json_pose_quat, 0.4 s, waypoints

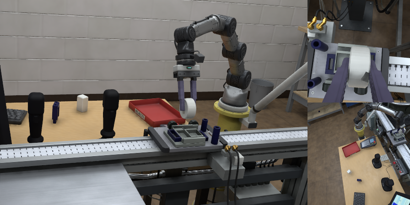R 455 409 325, 0 42 -91, 100 1 0, 30. Camera 1083 1571 842, -37 -85 -37, -93 35 12
{"arm": {"position": [0.455, 0.409, 0.325], "rotation": [0.153, -0.688, -0.692, -0.153], "gripper": 0.030}}

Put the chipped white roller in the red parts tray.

{"arm": {"position": [0.443, 0.358, 0.349], "rotation": [0.142, -0.655, -0.730, -0.136], "gripper": 0.000}}
